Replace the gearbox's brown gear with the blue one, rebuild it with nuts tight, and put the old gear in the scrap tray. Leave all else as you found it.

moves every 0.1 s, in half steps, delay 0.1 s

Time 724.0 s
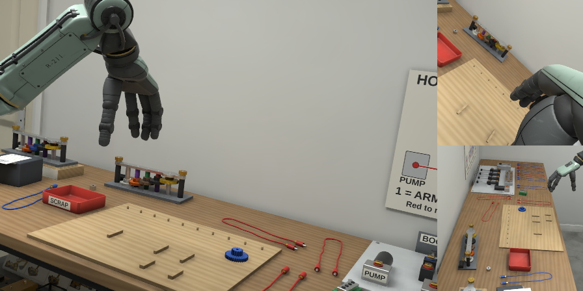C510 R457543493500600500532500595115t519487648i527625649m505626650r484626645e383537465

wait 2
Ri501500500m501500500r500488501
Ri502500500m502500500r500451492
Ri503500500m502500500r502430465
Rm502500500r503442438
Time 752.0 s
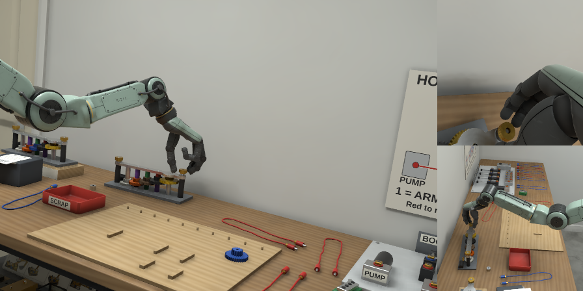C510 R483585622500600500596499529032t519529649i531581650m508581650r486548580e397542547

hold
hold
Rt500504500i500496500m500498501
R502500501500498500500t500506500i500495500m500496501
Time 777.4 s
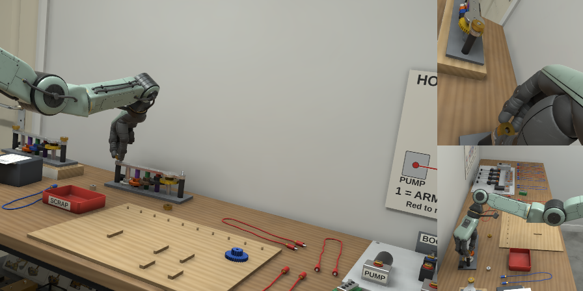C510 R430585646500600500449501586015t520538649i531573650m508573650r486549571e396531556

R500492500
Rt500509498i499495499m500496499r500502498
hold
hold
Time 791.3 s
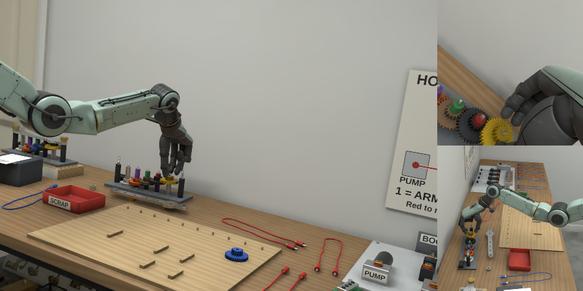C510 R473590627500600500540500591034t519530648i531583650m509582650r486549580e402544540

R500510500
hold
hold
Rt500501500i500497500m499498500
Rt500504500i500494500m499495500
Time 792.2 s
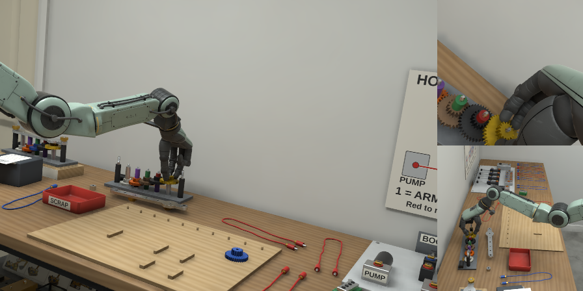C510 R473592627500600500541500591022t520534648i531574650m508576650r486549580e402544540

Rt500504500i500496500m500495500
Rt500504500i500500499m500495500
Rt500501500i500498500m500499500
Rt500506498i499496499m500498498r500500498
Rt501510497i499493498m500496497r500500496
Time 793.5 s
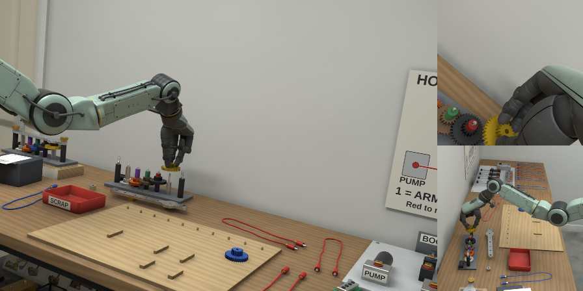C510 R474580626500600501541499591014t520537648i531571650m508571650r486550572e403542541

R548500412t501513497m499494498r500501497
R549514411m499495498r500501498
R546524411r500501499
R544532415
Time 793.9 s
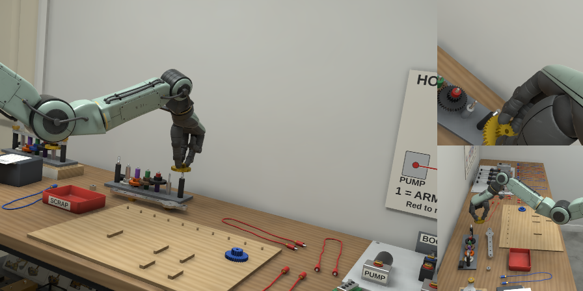C510 R483578608500600501541499591014t520538649i531570650m508571650r486551568e408546531

R543540417
R542550420
R538562432
R531570444498502499500
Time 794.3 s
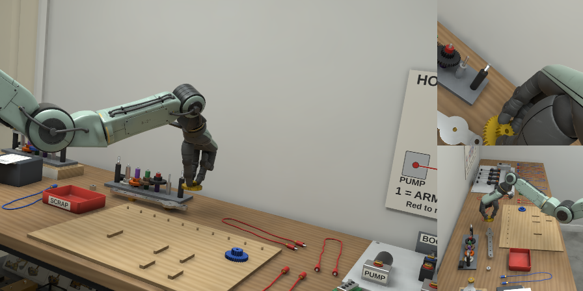C510 R493587590500600501540500591014t520538649i531571650m508571650r486552568e411549521

R518566462
R509558480
R503542495
R501526498
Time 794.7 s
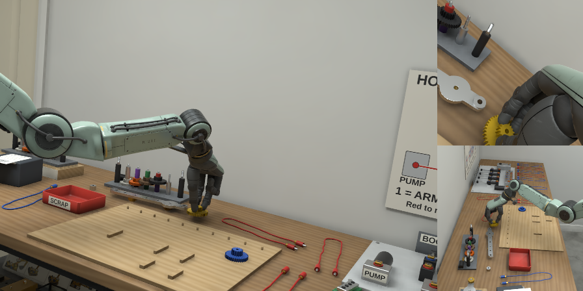C510 R498602581500600500541500591014t520538649i531571650m508571650r486552568e412551516

R500510500
hold
hold
hold
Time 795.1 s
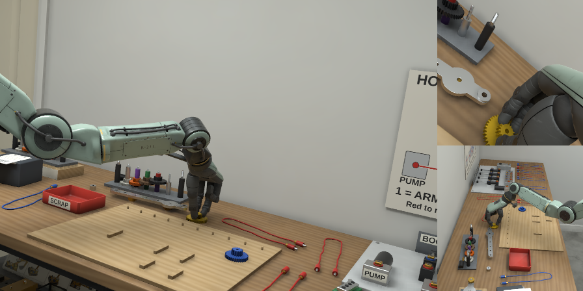C510 R498605580500600500541500591014t520538649i531571650m508571650r486552568e412551516

Rt501506498i499497499m500497499
Rt500501500i500500501m500499500
Rt500499500i500501500m500501500
hold
R500502500t500500499i500501499m500501499
Rt500499500i500501500m500501500
Rt500495500i500506500m500506500r500500501
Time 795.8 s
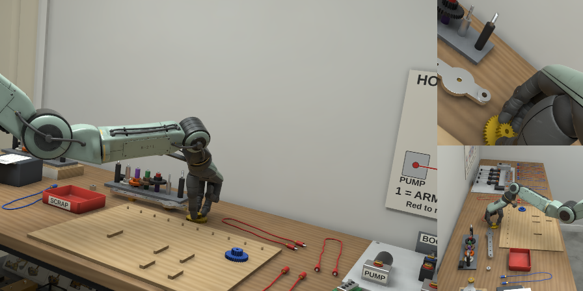C510 R498605580500600500541500591017t519536648i531572650m508572650r486552568e412551516

Rt500491500i500512500m500511500r500498505
Rt500490500i499513499m500509500r500499506
Rt500496500i499510499r500499506
Rt500501500i500502500m500501500r500499506
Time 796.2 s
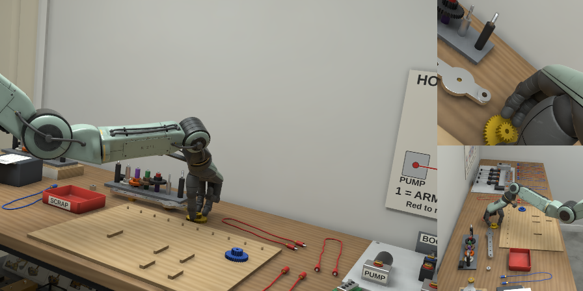C510 R498605580500600500541500591038t519527649i531584649m508583650r486550573e412551516

Rt500503500i500497501r500498505
R500486500r500499504
R500464500
R493440508
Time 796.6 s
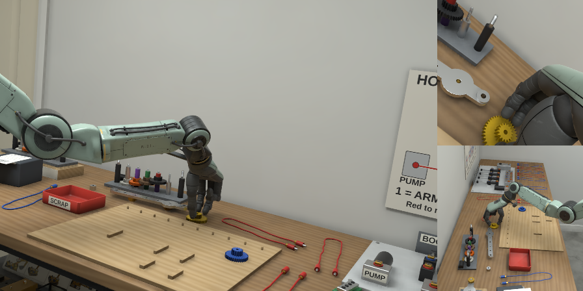C510 R498603580500600500541500591035t519529649i530583650m508583650r487548579e412551516

R482422524
R471420545
R458430564
R450444575
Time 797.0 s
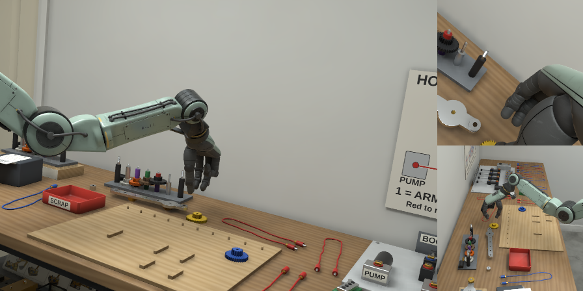C510 R493587587501600500541500591034t519529649i530583650m508583650r486549579e411550519

R447456580
R445466584
R443472587
R440480588
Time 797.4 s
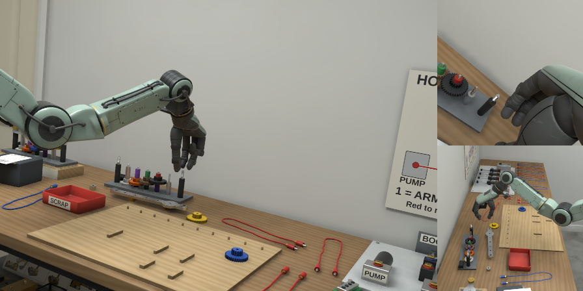C510 R481577606500600500541500591034t519529649i530583650m508583650r486549579e407549529

R440490588
R445500584
R449512577
R461522558
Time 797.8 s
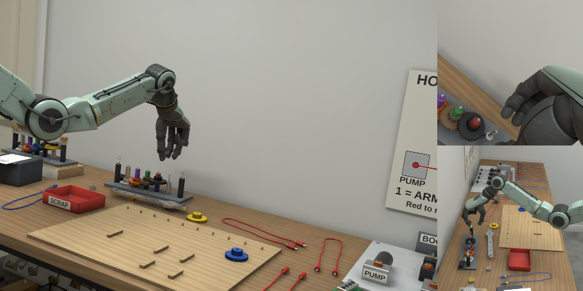C510 R469576625500600499541501591034t519529649i530583650m508583650r486549579e401546539

R478526531
R492520511
hold
hold
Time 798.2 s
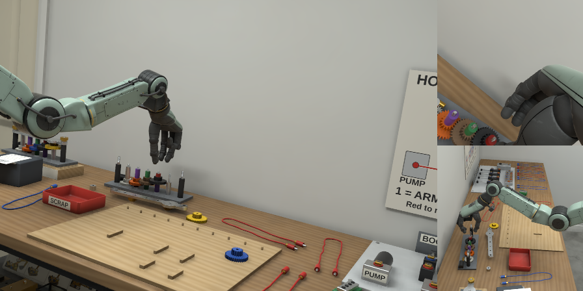C510 R464581631500600499541501591034t519529649i530583650m508583650r486549579e398546543

hold
hold
R500518500
R499538497
R498550499
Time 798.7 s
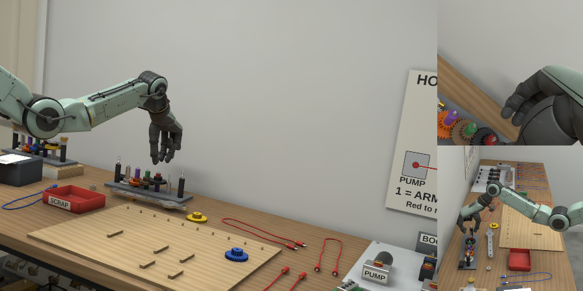C510 R464582631500600500541500591034t519529649i530583650m508583650r486549579e397546543

R500552500
R500544500
R500528500
R500512500
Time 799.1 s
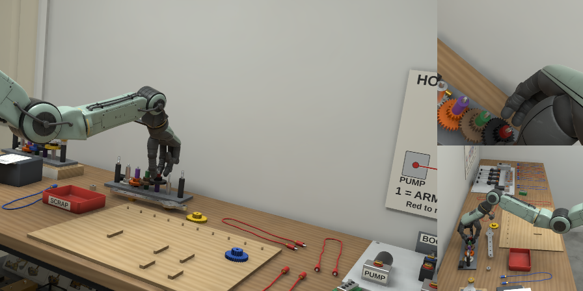C510 R464593631500600500541500591034t519529649i530583650m508583650r486549579e396549541

hold
hold
Rt500501500i500497500m500498500
Rt500504500i500494500m500495500
Rt500504500i500494500
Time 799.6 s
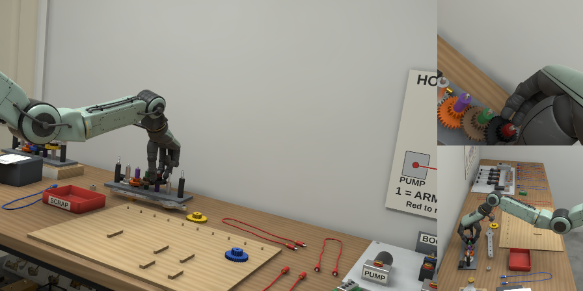C510 R464595631500600500541500591034t519530649i530582650m508583650r486549579e396549541

Rt500504500i500494500m500495500
Rt500504500i500499499m500495500
Rt500504500m500495500
Rt500504500m500495500
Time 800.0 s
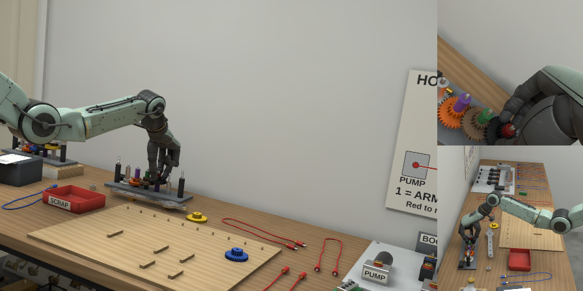C510 R464595631500600500541500591022t519535649i530575650m508576650r486549579e396549541

Rt500504500m500495500
Rt500499500i500501500m500498500
Rt500504499i500499500m500498499
Rt501509497i500496499m500497497r500500497
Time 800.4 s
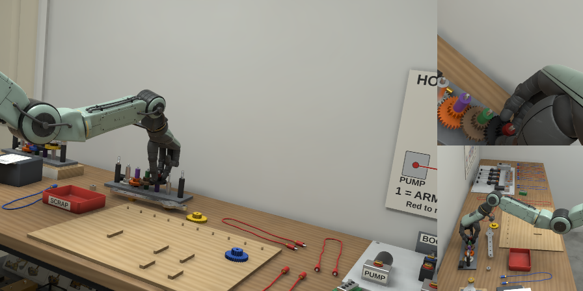C510 R464595631500600500541500591019t520537649i531578650m508572650r486549579e396549541

Rt501513496i499494499m500495497r500500496
R500496500
R499478502r500500497
R499458502m500494498r500500497
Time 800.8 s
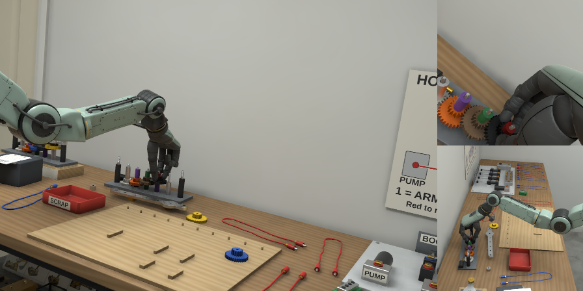C510 R464595631500600500541500591015t520540648i530575649m508572649r487549576e396549541

R499440502r500500497
R497434496r500501497
R491442470
R484458439t499509498r500501497
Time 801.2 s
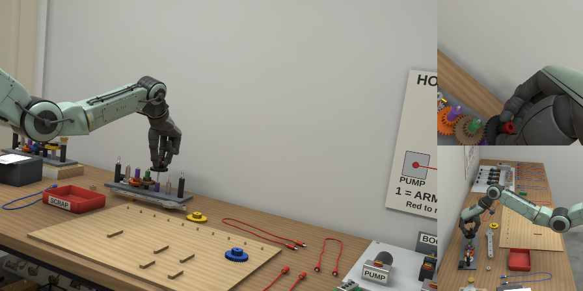C510 R464583631500600500541500591014t520540648i530575649m508572649r487549572e397548542

R475476416
R472492405r500501497
R471508400
R469516399499498502500
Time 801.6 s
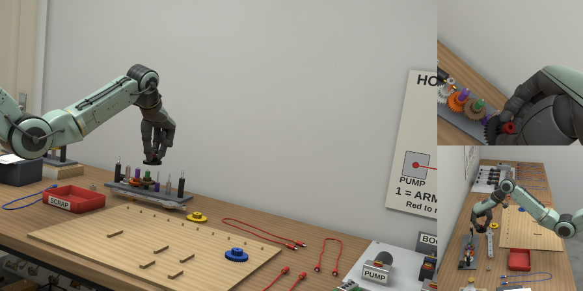C510 R459577614501600501541499591014t520540648i530575649m508572649r486550569e393559533

R471522400
R472526400
R472534402
R471542407
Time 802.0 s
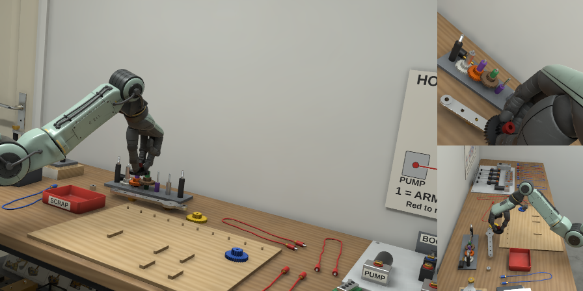C510 R453581592501600502541498591014t520540648i530575649m508572649r486551568e386571519

R474552415
R477562421
R483564443
R492560468
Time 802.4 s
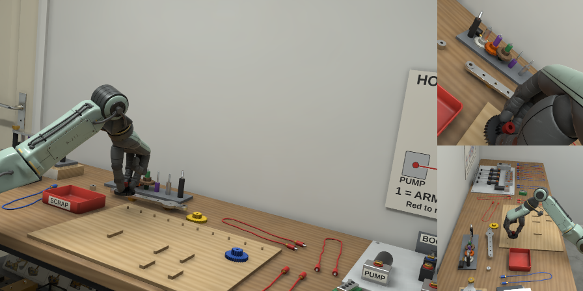C510 R447592572501600501541499591014t520540648i530575649m508572649r486551568e375580505

R496548486
R497532496
R500514500
R500504500
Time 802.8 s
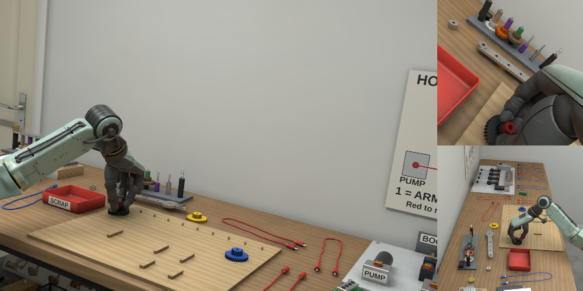C510 R446603568500600501541499591014t520540648i530575649m508572649r486551568e370583501

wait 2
Rt499505498i500498499m500497498r500501500
Rt500501500i500499500m500499500r500501500
Rt500499500i500501500m500501500r500499500
Rr500499500
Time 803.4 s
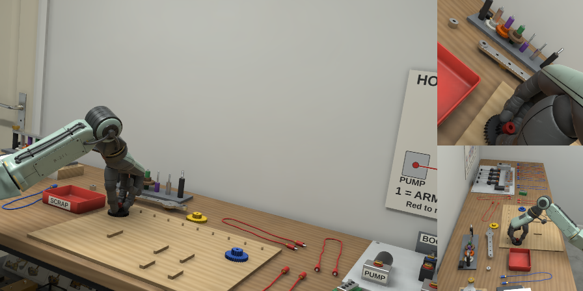C510 R446603568500600500541500591015t520540648i530575649m508572650r486551568e370583501

Rt500499500i500501500m500501500
Rt500499500i500501500m500501500
Rt500495500i500505500m500504500
Rt499492500i500506500m500508499r500499505
Rt499492501m500507500r500499506
Ri500501500m500503500r500500508
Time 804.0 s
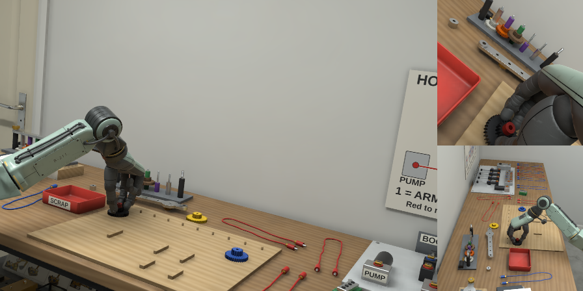C510 R446603568500600500541500591025t520535648i530581649m508577649r487550569e370583501

R500492500t500499501r500499507
R500472500t500501500i501501501
R501450507i500500501r500499503
R504430523i500499500
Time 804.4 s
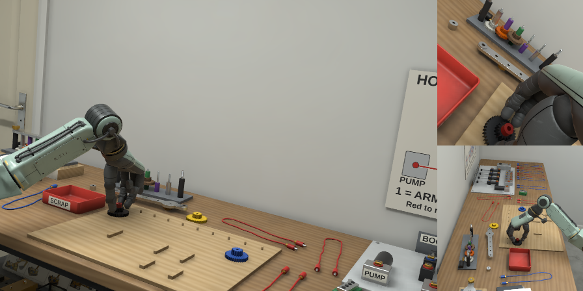C510 R445600568500600500541499591032t519531649i531582650m508581649r487549578e371583501

R506426542
R511434568
R511446584
R512458591
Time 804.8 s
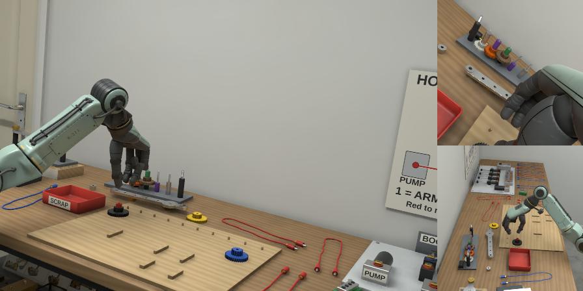C510 R447585577501600500541499591030t519531649i531581650m508581649r487548580e379577510

R513466594
R514472595
R515478597
R514484599
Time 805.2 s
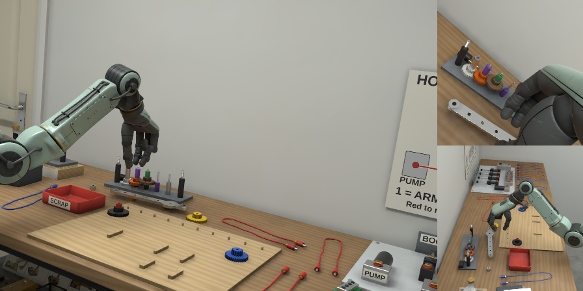C510 R450577598500600500541500591030t519531649i531581650m508581649r487548580e387568523

R514490599
R514496599
R514506595
R511516584
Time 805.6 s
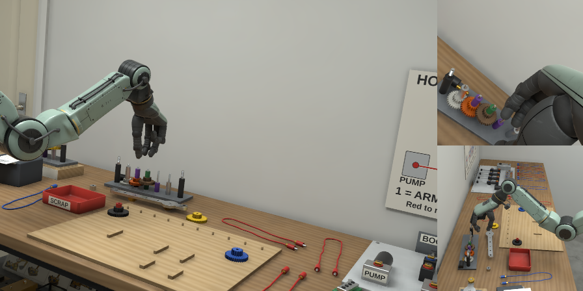C510 R453575620499600499540501591030t519531649i531581650m508581649r487548580e392557537

R510522565
R507526538
R503522515
R501512503
